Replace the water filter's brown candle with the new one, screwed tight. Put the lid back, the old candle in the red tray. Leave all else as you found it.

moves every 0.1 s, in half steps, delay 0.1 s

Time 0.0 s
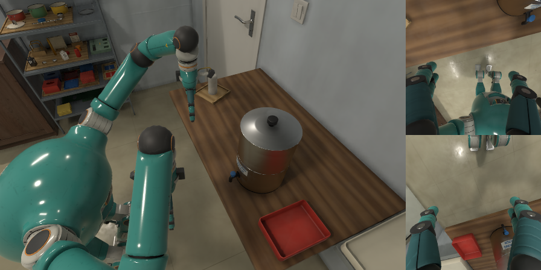C547 R478643326500600500492500600126t500425646i512574647m488574647e469619260 L490629410500600500508500400126t500575645i512426647m488426647e443606457

hold
R500496500 L500496500
R500488500e498488500 L498488500e498490500
R498478500e494478500 L498478500e496478500
R498470500e494468500 L498468500e494468498
R498462500e492462500 L498462500e494460496
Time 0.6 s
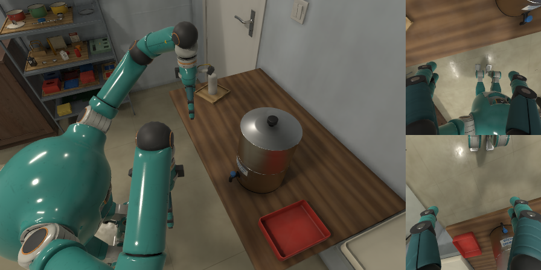C547 R478639325500600500492500600126t500425646i512574647m488574647e469617260 L489625410500600500507500400126t500575645i512426647m488426647e442603456

R500454500500500498500e492454502 L500454500500500498500e494456494
R500448500e492452504 L500446500e494454490
R500450500e492456504 L500448500e496456490
R500456500e494458504 L500456500e496458492
R500462500e494460500 L500464500e496460496
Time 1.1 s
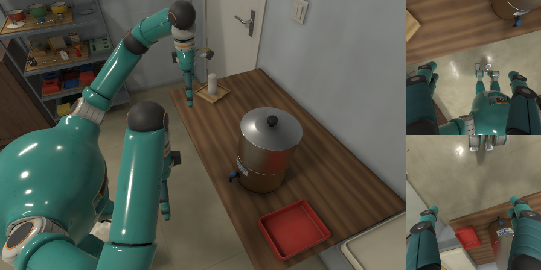C547 R478624325501600500492500600126t500425646i512574647m488574647e466602261 L489610410501600500507500400126t500575645i512426647m488426647e440589454

R500460500e492460500 L500462500e494460496
R500462500e494462500 L500460500e496460496
R498460500e494460500 L498460500e496460496
R500456500e492456502 L500456500e494456496
R500454500e492456502 L500454500e494456494
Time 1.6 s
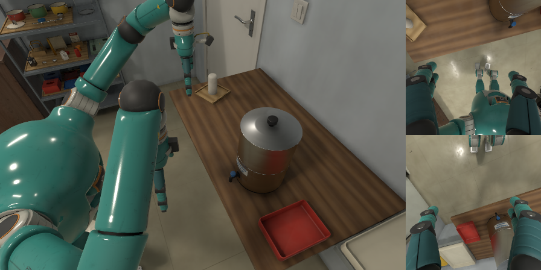C547 R478614326501600500492500600126t500425646i512574647m488574647e465593261 L489600410501600500507500400126t500575645i512426647m488426647e439580453

R500458500e492458500 L498458500e494458496
R498458500500500498500e492458500 L498458500e494458496
R498456500e492456502 L500456500500500498500e494456496
R498456500e490456502 L498456498e494456496
R500456500e488456502 L498456498e492456494
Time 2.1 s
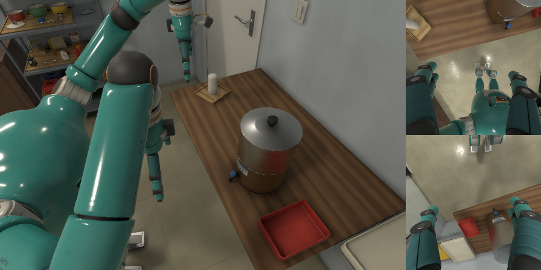C547 R477601325502600500492500600126t500425646i512574647m488574647e462579262 L489587410502600500508500400126t500575645i512426647m488426647e437565451

R500458500e488456502 L500456500e492456492
R498460500e488460502 L500460502e494460494
R498460500e488460502 L498460500e492460494
R500460500e486458504 L500460500e490458492
R502462500e482458503 L502462500e490460488
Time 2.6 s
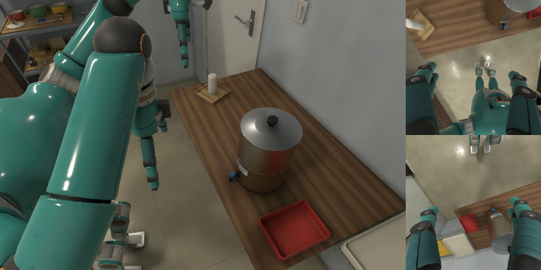C547 R477590325502600500492500600126t500425646i512574647m488574647e459569262 L488576410502600500507500400126t500575645i512426647m488426647e436556450

R502470500e484466504 L502472500e494466488
R504482500500500502500e482472503 L504484500500500502500e490472488
R506490500e484478502 L506492500500500502500e490476488
R506504500500500502500 L508504500500500502500
L506512502
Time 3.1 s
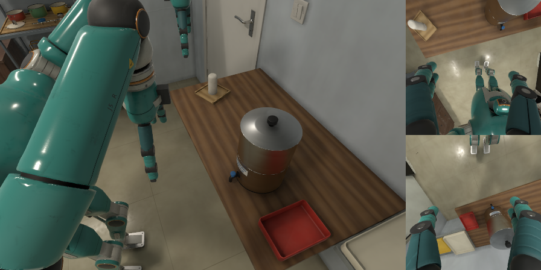C547 R478585326500600500492500600126t500425646i512574647m488574647e454560263 L489571410500600500507500400126t500575645i512426647m488426647e433546446

hold
hold
hold
R496498490 L496500488t500496500i500504500m500504500
R499502480e487492480 L497508476t500488500i500512500m500512500e494486492
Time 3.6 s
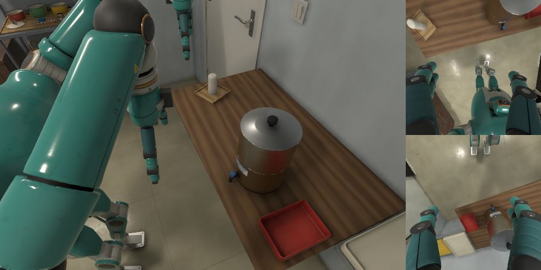C547 R478585325500600500492500600126t500425646i512574647m488574647e454561263 L490572410500600500508500400126t500574646i512427647m488427647e434547446

R501506468e477486467 L493514460t500488500i500512500m500512500e488476488
R501504458e471484459 L486516446t500490500i500511500m500511500e492480486
R500506444e465486451 L484524432t500493500i500511500m500511500e505490482
R500508436e458486445 L486528424t500494500i500511500m500511500
R498504434e450478447 L484526418t500494500i500511500m500511500
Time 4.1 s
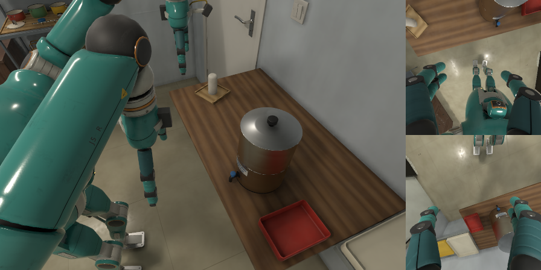C547 R478587312500600500492500600126t500425646i512574647m488574647e446557251 L487578394500600500508500400096t500559646i512446647m488446647e434544441

R496508436e455490451 L484532420t500494500i500504500m500504500
R496510438e465506455 L486532422t500493500i500504500m500504500
R496510436e467512457 L488528424t500492500i500504500m500504500
R496512434e467514459 L488528420t500501500i500503500m500503500
R496510434e465512461 L486528418t500489499i500512499m500512499
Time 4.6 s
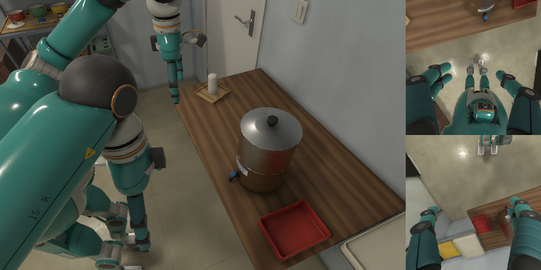C547 R477591294500600500493500600126t500425646i512574647m488574647e435558238 L483587372500600500508500400080t500550646i512453647m488453647e439544430

R496510436 L486532420t500498500i500501500m500501500
R498508438 L486532426t500497500
R498506446 L488526432t500501500i500496500m500496500
R495506456 L490520442
R497506466 L493514458
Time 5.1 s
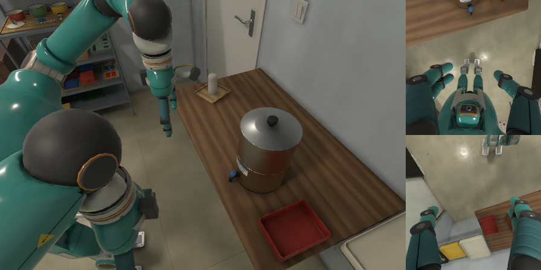C547 R476593278500600500493500600126t500425646i512574647m488574647e427562230 L480595352500600500508500400075t500547646i512455647m488455647e443546416

R499502476 L495510472
R500500488 L496506486
hold
hold
hold
B506499504
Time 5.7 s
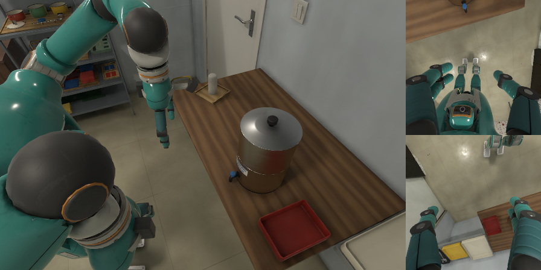C547 R476594275500600500493500600126t500425646i512574647m488574647e425562228 L479596348500600500508500400075t500546646i512455647m488455647e444546414

B516497510
B528495517
B539493523
B548492529
B555492533
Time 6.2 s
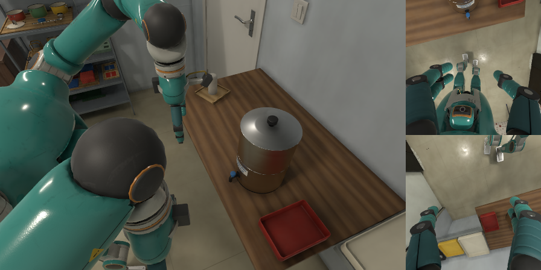C547 R491593279500600500488500599126t500425646i512574647m488574647e442562230 L489596352500600500512500401075t500546646i512455647m488455647e452546416

B560491536
B563490538
B564490539
B562491538
B558492536
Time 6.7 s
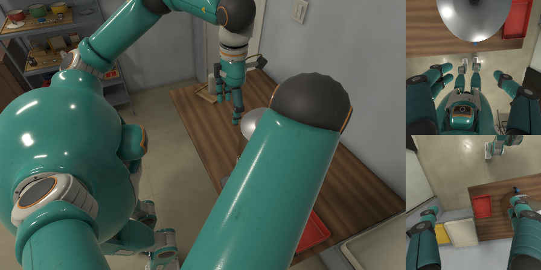C547 R538594297500600500473500596126t500425646i512574647m488574647e502562242 L526596369500600500527500404075t500546646i512455647m488455647e480546428

B552492532
B545493528
B535494522
B525495515
B514497508
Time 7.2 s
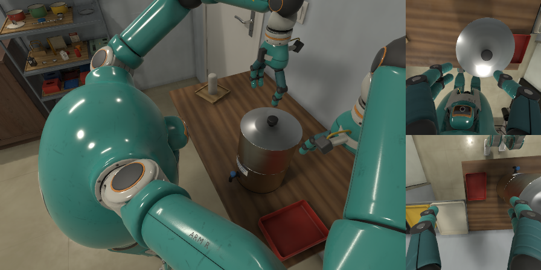C547 R568594314500600500462500593126t500425646i512574647m488574647e534562254 L549596384500600500538500407075t500546646i512455647m488455647e495546436

hold
hold
hold
hold
hold
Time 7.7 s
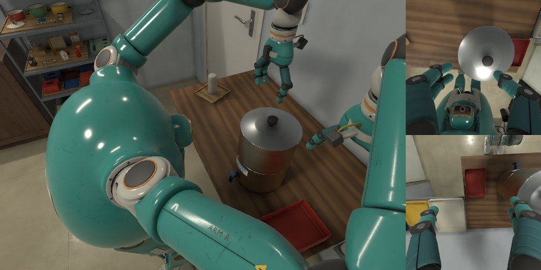C547 R569593315500600500462500592126t500425646i512574647m488574647e536562255 L549596385500600500538500408075t500546646i512455647m488455647e495546437

hold
hold
hold
R500500500 L501504496t500493500i500505500m500505500
L503510492t500490500
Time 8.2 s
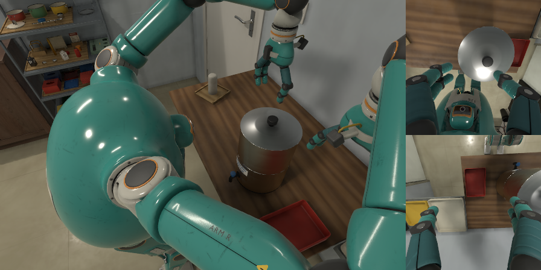C547 R570593315500600500462500592126t500425646i512574647m488574647e536562255 L549596385500600500538500408074t500546646i512455647m488455647e496546436

L505516487t500495500i500505500m500505500
L505518481t500495500i500505500m500505500
L506524477i500505500m500505500
L508530473t500497499i500502500m500502500
L510536474t500487498i500509499m500509499
